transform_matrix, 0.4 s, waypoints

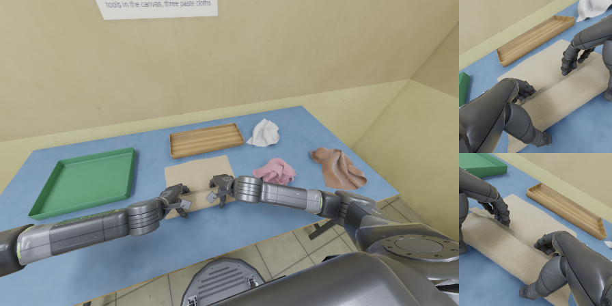R 380 -58 19, -1 26 -97, 99 14 3, 82, tips 15 -2 125, 21 95 126, 4 96 126, -12 95 122, -27 91 109. L 380 63 19, -1 -26 -97, -99 14 -3, 83, tips 15 2 125, 21 -95 125, 4 -96 125, -13 -96 122, -28 -96 106. Base. Camera 82 -22 600, 64 -19 -74, -27 -96 1
right matrix: -0.143 0.990 -0.008 0.380 0.956 0.141 0.256 -0.058 0.254 0.029 -0.967 0.019; gripper: 0.082; thumb: 0.015 -0.002 0.125; index: 0.021 0.095 0.126; middle: 0.004 0.096 0.126; ring: -0.012 0.095 0.122; little: -0.027 0.091 0.109
left matrix: -0.141 -0.990 -0.007 0.380 -0.956 0.139 -0.258 0.063 0.256 -0.029 -0.966 0.019; gripper: 0.083; thumb: 0.015 0.002 0.125; index: 0.021 -0.095 0.125; middle: 0.004 -0.096 0.125; ring: -0.013 -0.096 0.122; little: -0.028 -0.096 0.106
base: 0.000 0.000 0.000

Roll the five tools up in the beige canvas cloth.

right matrix: -0.125 0.989 -0.073 0.387 0.956 0.140 0.257 -0.059 0.264 -0.038 -0.964 0.021; gripper: 0.049; thumb: 0.015 0.017 0.124; index: 0.021 0.078 0.126; middle: 0.004 0.076 0.126; ring: -0.012 0.075 0.122; little: -0.027 0.080 0.109
left matrix: -0.124 -0.990 -0.071 0.386 -0.956 0.138 -0.257 0.063 0.264 0.036 -0.964 0.022; gripper: 0.048; thumb: 0.015 -0.016 0.125; index: 0.021 -0.075 0.125; middle: 0.004 -0.075 0.125; ring: -0.013 -0.076 0.122; little: -0.028 -0.078 0.109
